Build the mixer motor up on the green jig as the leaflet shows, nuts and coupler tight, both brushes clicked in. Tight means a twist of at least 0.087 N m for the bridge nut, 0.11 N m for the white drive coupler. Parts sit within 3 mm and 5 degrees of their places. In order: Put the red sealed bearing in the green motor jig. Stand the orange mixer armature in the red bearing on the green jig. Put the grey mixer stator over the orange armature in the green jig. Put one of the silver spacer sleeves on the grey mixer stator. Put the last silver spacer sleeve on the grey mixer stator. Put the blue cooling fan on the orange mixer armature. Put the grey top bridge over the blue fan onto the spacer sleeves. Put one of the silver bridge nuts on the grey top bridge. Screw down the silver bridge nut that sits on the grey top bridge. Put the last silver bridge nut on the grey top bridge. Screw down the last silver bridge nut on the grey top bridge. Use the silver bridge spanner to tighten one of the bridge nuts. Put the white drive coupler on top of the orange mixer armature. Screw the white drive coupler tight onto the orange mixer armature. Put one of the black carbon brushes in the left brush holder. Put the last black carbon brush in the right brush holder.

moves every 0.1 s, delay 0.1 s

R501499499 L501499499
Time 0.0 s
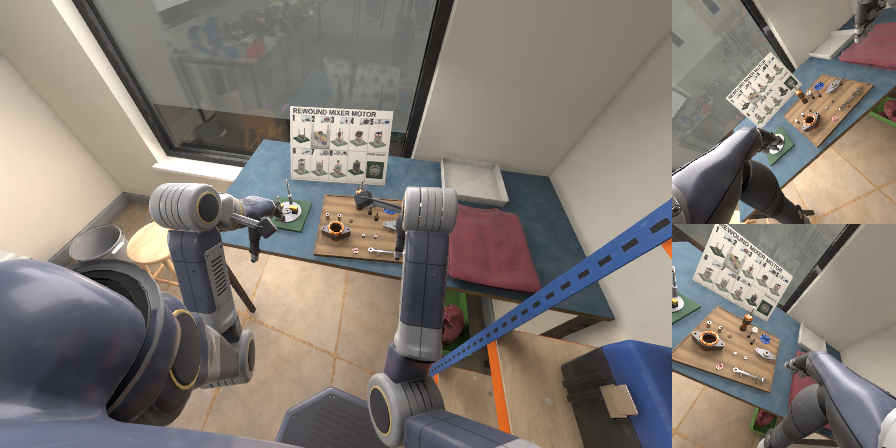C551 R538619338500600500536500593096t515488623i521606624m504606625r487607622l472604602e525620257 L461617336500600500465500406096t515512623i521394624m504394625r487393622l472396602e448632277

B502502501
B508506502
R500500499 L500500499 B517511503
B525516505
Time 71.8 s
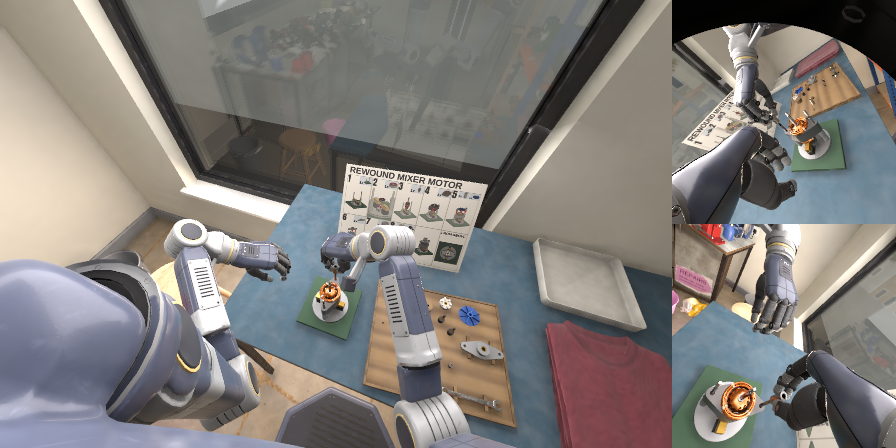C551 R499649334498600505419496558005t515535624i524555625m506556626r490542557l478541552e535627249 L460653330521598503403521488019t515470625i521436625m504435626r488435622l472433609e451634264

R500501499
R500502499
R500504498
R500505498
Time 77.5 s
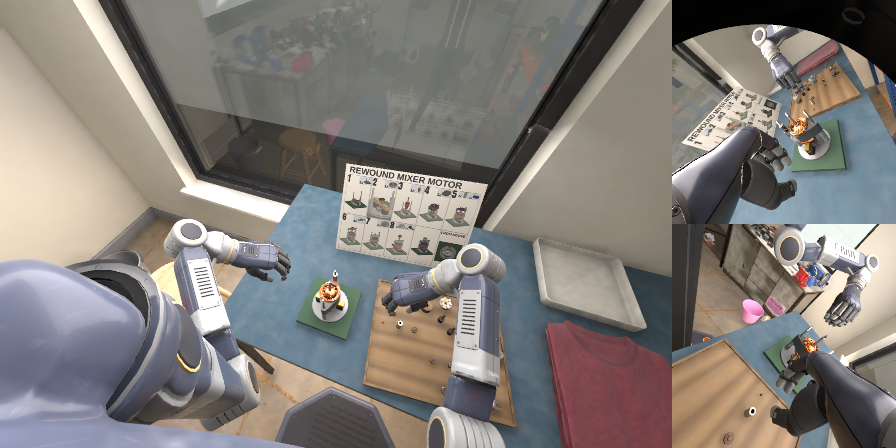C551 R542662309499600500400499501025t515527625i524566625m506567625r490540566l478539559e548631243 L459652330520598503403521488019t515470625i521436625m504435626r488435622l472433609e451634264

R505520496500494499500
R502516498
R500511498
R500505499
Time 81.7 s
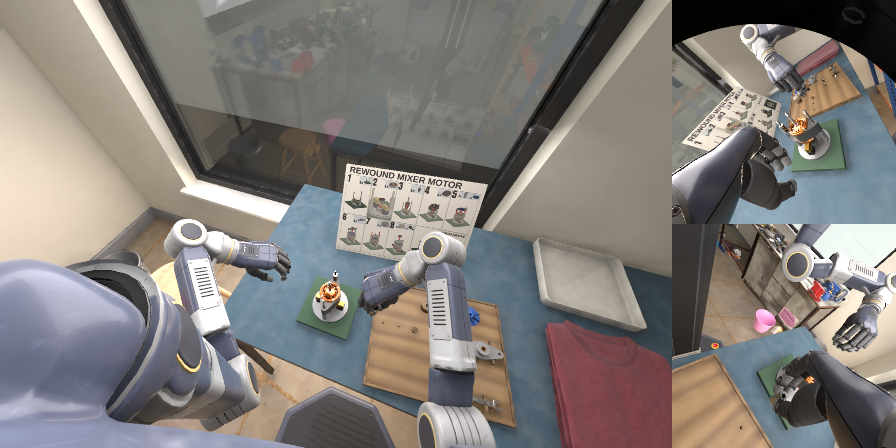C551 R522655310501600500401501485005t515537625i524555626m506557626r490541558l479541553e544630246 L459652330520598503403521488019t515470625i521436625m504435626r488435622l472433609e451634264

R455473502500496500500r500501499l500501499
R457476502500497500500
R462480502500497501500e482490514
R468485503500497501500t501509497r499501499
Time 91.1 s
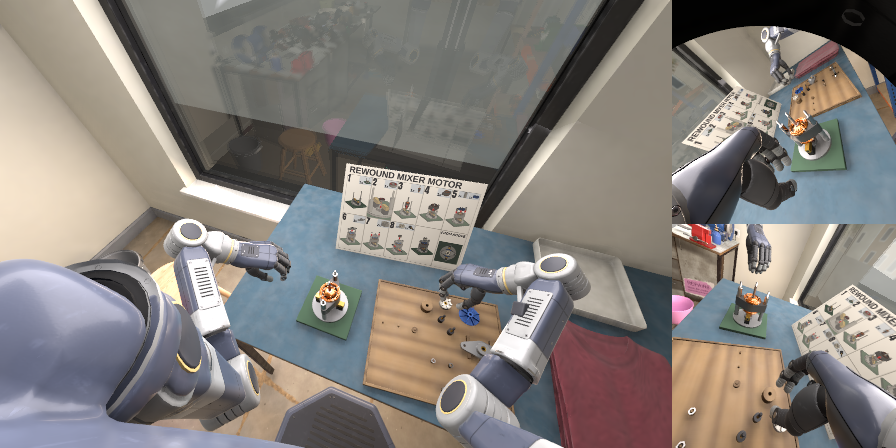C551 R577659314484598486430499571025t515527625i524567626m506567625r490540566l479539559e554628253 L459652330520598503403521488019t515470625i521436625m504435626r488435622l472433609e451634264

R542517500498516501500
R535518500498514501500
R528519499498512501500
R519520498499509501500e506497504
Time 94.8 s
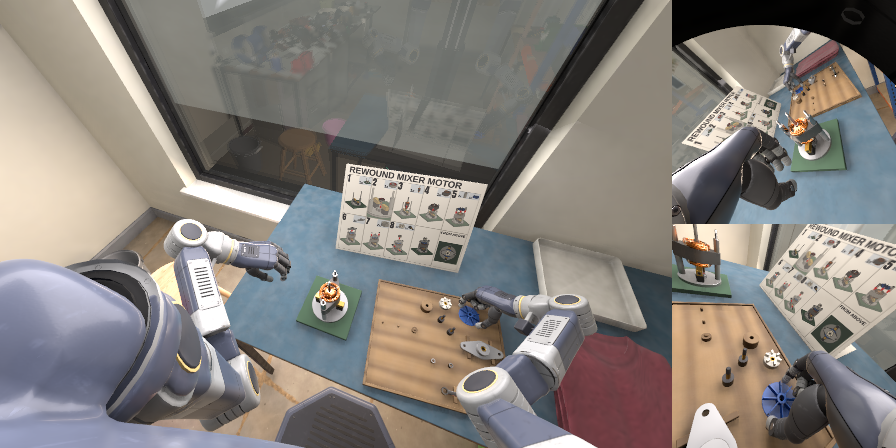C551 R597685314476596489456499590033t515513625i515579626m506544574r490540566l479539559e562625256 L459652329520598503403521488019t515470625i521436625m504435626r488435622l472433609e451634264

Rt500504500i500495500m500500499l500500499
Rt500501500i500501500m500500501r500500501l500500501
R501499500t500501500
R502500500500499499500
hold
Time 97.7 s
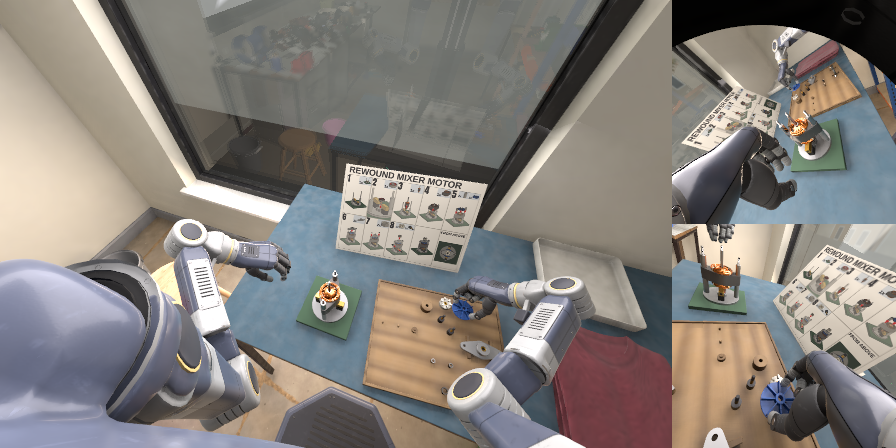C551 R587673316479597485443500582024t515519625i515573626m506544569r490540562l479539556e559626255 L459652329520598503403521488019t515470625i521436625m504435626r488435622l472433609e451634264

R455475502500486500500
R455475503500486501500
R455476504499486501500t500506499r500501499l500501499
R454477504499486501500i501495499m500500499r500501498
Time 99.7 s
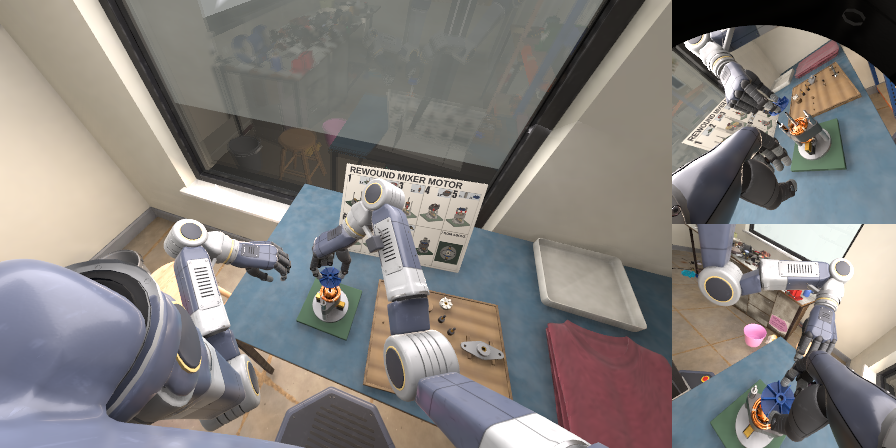C551 R495642325500597474400500499023t515520624i515573625m506544567r490542560l479540554e532614270 L460652329521598503403521488019t515470625i521436625m504435626r488435622l472433609e451634264

R500506498r499500500
Rm500500501l500500501
Rr500500501
R501499499
hold
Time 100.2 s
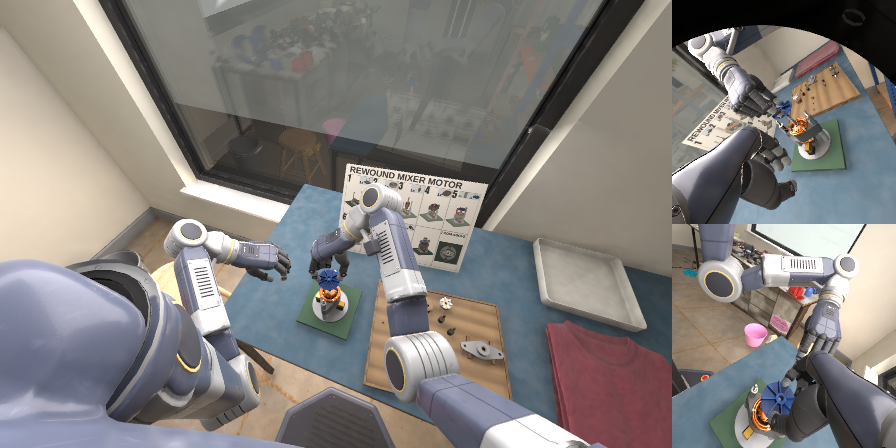C551 R495644325500597474400500499024t515520624i515573625m506544568r490542560l479540555e532614269 L460652329521598503403521488019t515470625i521436625m504435626r488435622l472433609e451634264

hold
hold
R502499498
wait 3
R500501498499500499500
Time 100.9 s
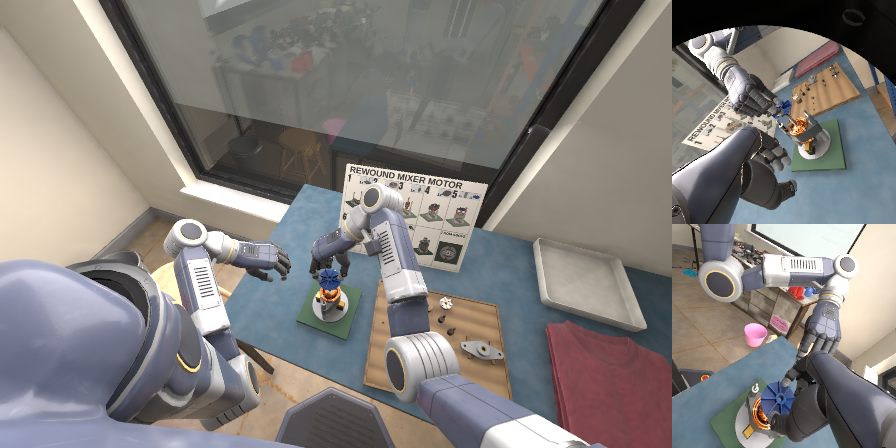C551 R495644324500597474400500499024t515520624i515573625m506544568r490542560l479540555e532614269 L460652329521598503403521488019t515470625i521436625m504435626r488435622l472433609e451634264

R500503497498500499500
R500502497498500499500
R500501498499500499500
hold
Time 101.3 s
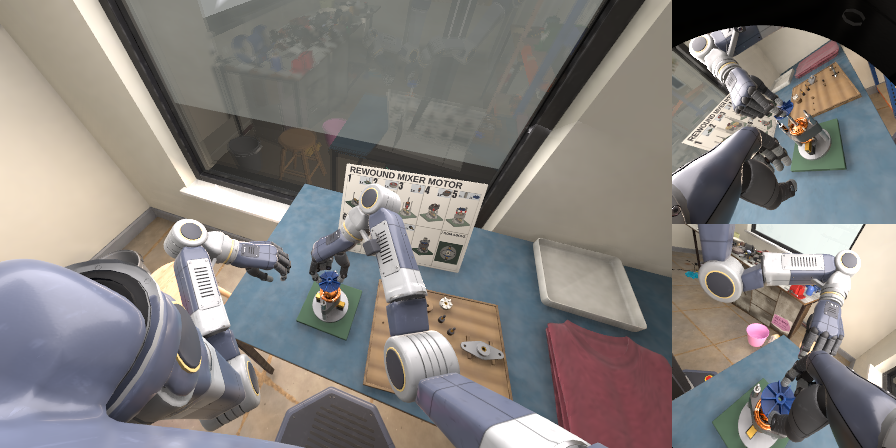C551 R495645324502596472400501499024t515520624i515573625m506544568r490542560l479540555e532614269 L460652329521598503403521488019t515470625i521436625m504435626r488435622l472433609e451634264

hold
R501500499
hold
hold
R501500498499500501500
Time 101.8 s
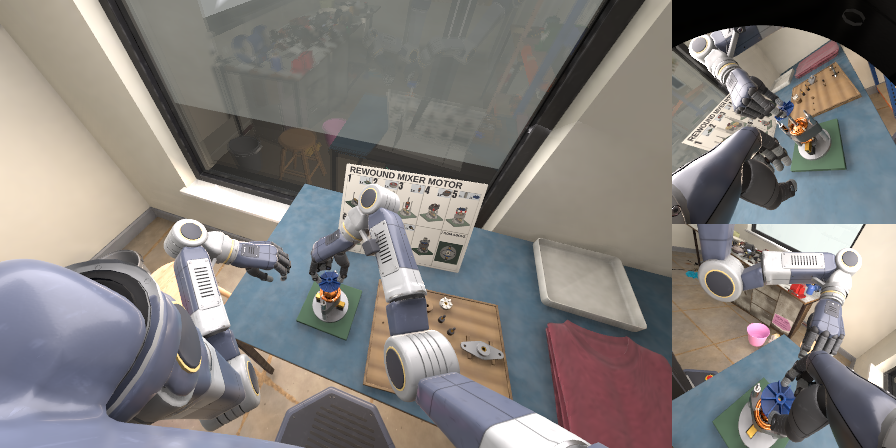C551 R495646324502596472400502499024t515520624i515573625m506544568r490542560l479540555e532614270 L460652329521598503403521488019t515470625i521436625m504435626r488435622l472433609e451634264

R501501498499500502500
R501501499
R501501498
R501501498
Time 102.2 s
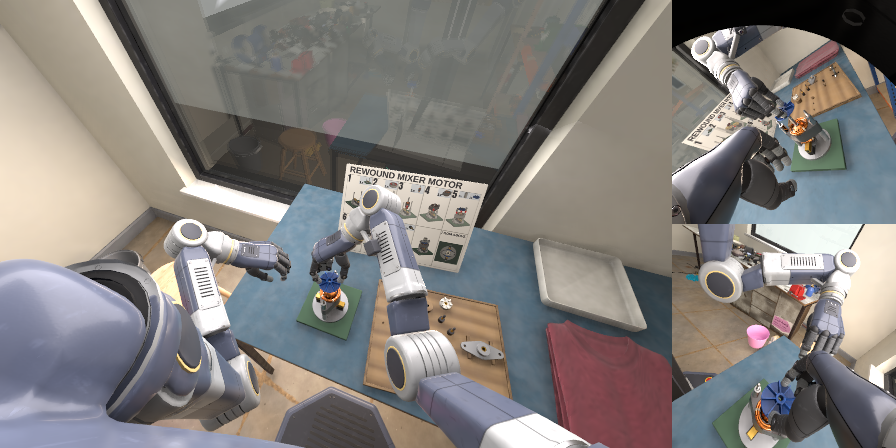C551 R495646324500596471400500499024t515520624i515573625m506544568r490542560l479540555e532614270 L460652329521598503403521488019t515470625i521436625m504435626r488435622l472433609e451634264

R500502498
hold
R501501499
R501501499
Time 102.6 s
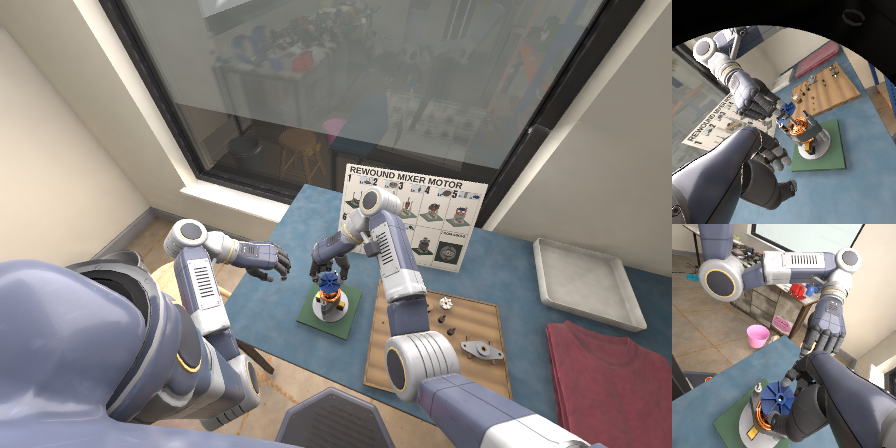C551 R495647324500596471400500499024t515520624i515573625m506544568r490542560l479540555e532614269 L460652329521598503403521488019t515470625i521436625m504435626r488435622l472433609e451634264

R501501499
R500502498
R500502498
R500502499
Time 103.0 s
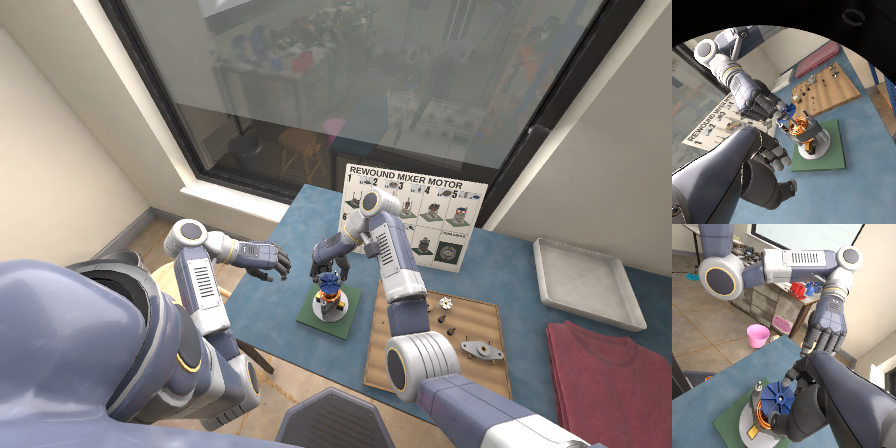C551 R495648324500596471400500499024t515520624i515573625m506544568r490542560l479540555e533614269 L460652329521598503403521488019t515470625i521436625m504435626r488435622l472433609e451634264

R500503499
R500502499
R501502498
R501502498
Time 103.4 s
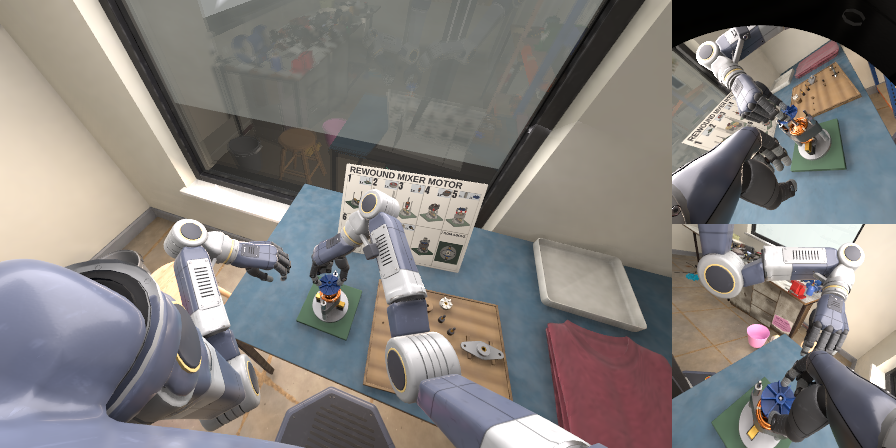C551 R495649324500596471400500499024t515520624i515573625m506544568r490542560l479540555e533615269 L460652329521598503403521488019t515470625i521436625m504435626r488435622l472433609e451634264

R501502499
R501502499
R501502499
R501503498
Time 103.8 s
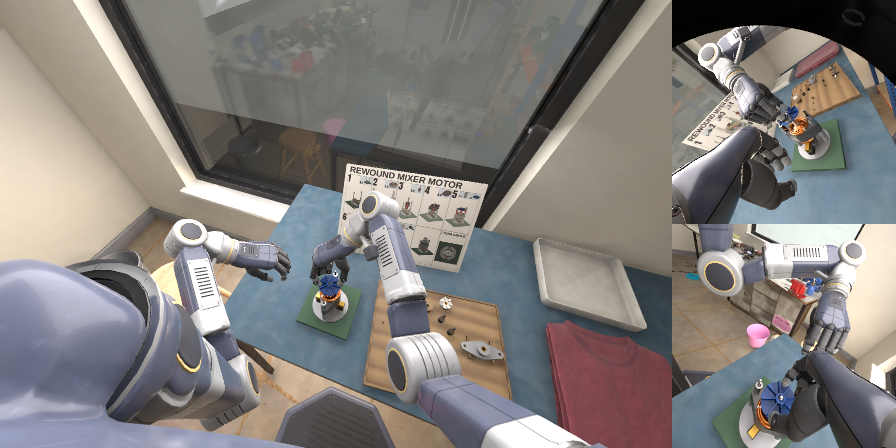C551 R495651324500596471400500499024t515520624i515573625m506544568r490542560l479540555e533615269 L460652329521598503403521488019t515470625i521436625m504435626r488435622l472433609e451634264

R501505498
R500505498
R500505499
R501505499
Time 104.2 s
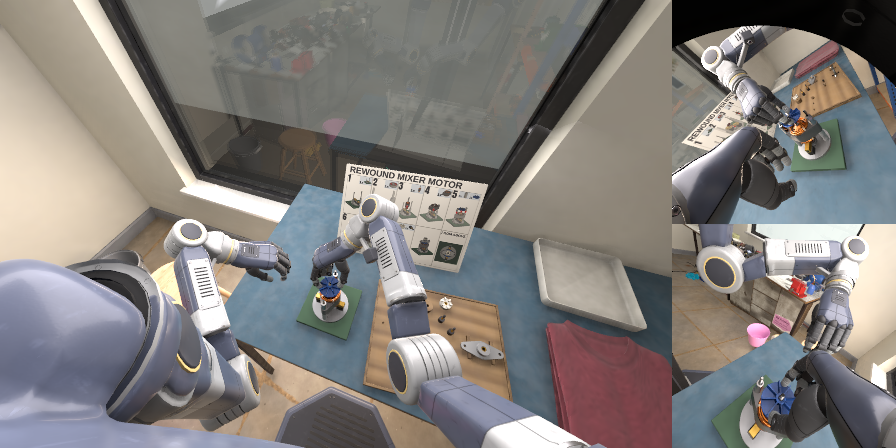C551 R495653324500596471400500499024t515520624i515573625m506544568r490542560l479540555e533615269 L460652329521598503403521488019t515470625i521436625m504435626r488435622l472433609e451634264

R501505499
R500505499
R501505499
R501504498
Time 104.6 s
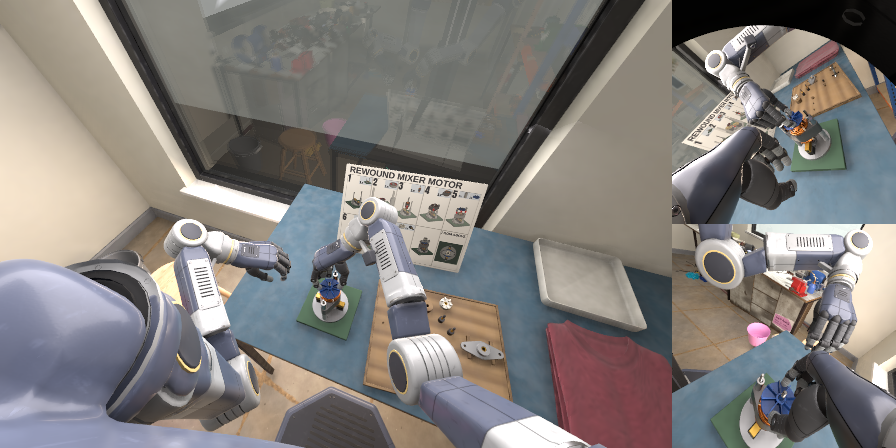C551 R495655324500596471400500499024t515520624i515573625m506544568r490542560l479540555e533615268 L460652329521598503403521488019t515470625i521436625m504435626r488435622l472433609e451634264

R501504498
R500504498
R500505498
R500504499
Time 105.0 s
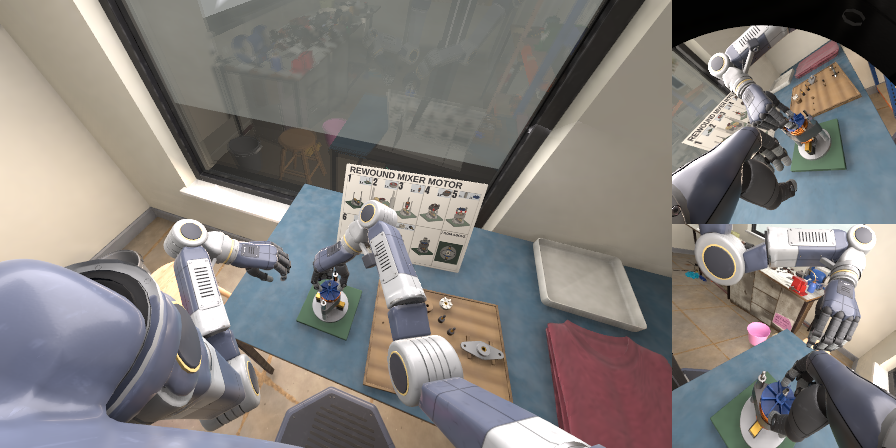C551 R495658324500596471400500499024t515520624i515573625m506544568r490542560l479540555e534616268 L460652329521598503403521488019t515470625i521436625m504435626r488435622l472433609e451634264

R501502499
R501501499
R501501499
hold
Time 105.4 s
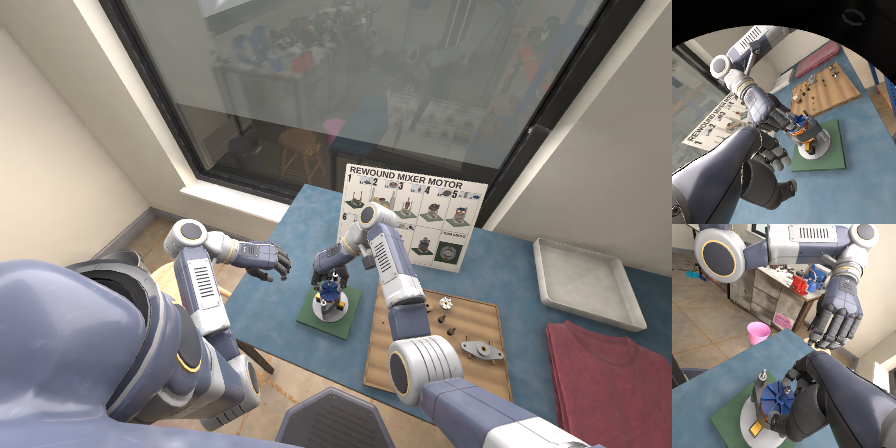C551 R495659324500596471400500499024t515520624i515573625m506544568r490542560l479540555e534616268 L460652329521598503403521488019t515470625i521436625m504435626r488435622l472433609e451634264

R501499498
hold
hold
R500499499
hold
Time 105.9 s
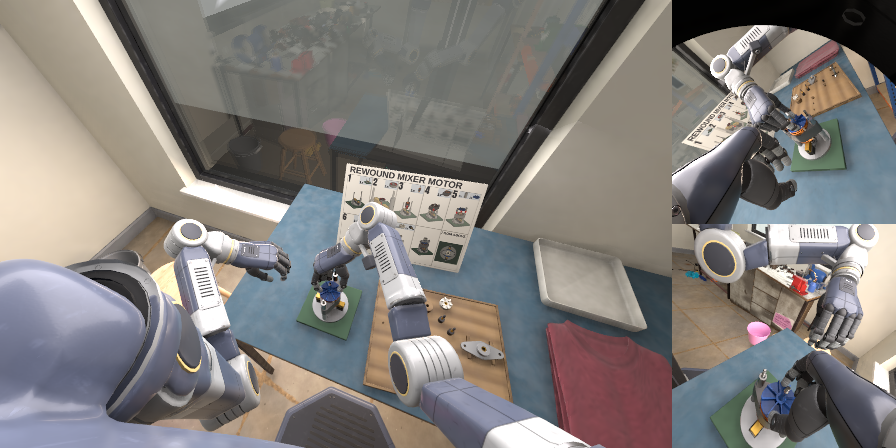C551 R495659324500596471400500499024t515520624i515573625m506544568r490542560l479540555e534616268 L460652329521598503403521488019t515470625i521436625m504435626r488435622l472433609e451634264

hold
Rt500504500i500496500m500499501r500500501
Rt500501500i500499500m500499503r500500502l500500502
Rt500497500i500504500m500499505r500498504l500500503
Rt500495500i500506500m500500506r500498504
Rt500495500m500500502
Rm500501502r500500502l500500501
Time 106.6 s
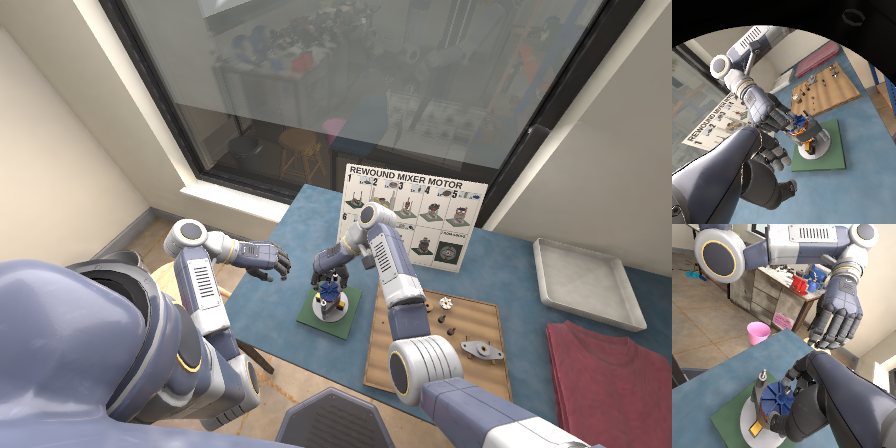C551 R495659324500596471400500499027t515518624i515576625m506543572r490540564l479540557e534616268 L460652329521598503403521488019t515470625i521436625m504435626r488435622l472433609e451634264

hold
Rm500500501l500499501
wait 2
R501497498l500500501
R501491498
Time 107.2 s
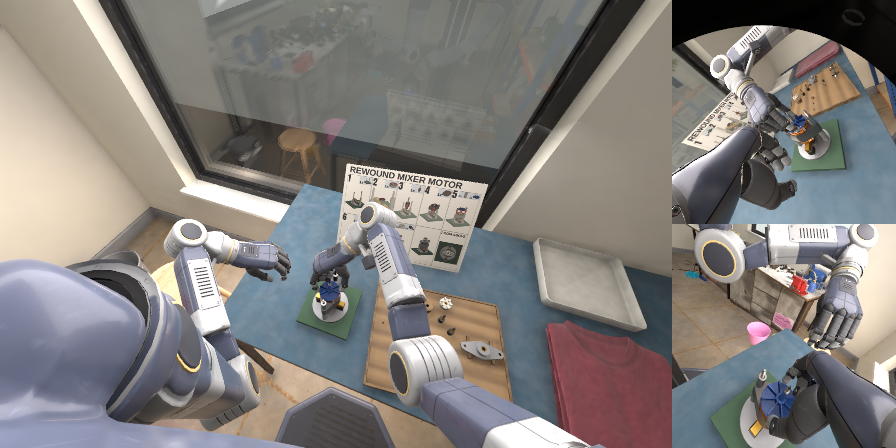C551 R495659324500596471400500499031t515515624i515579625m506543574r490540566l478539559e534616268 L460652329521598503403521488019t515470625i521436625m504435626r488435622l472433609e451634264

R501487499
R500485499
R500483499
R500478498
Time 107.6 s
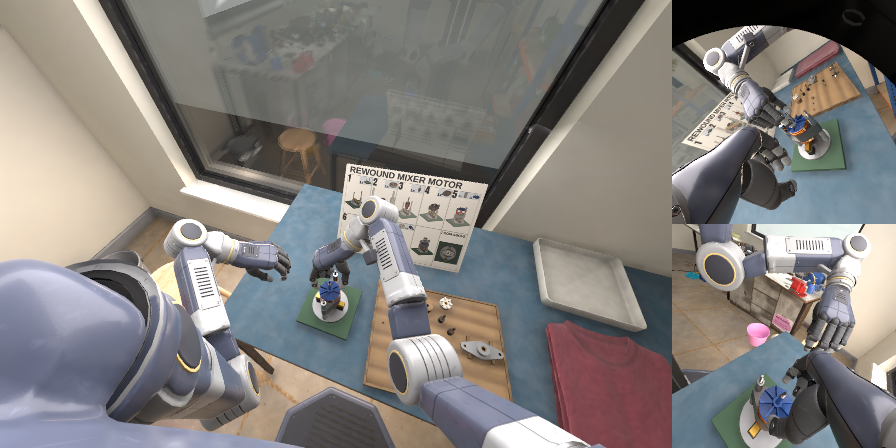C551 R495653324500596471400500499031t515515624i515579625m506543574r490540566l478540559e533615268 L460652329521598503403521488019t515470625i521436625m504435626r488435622l472433609e451634264

R507475496500502500500
R522476491502505500500
R536482487503507500500
R546492484503509500500
